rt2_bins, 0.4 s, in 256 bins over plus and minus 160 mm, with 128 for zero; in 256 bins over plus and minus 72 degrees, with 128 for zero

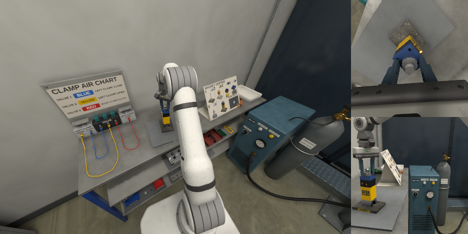R 677 -85 200, 0 0 -100, 69 73 0, 41. Camera 2 118 727, 69 -29 -66, -39 -92 0

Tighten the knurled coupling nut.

0 128 129 128 128 128 212 161
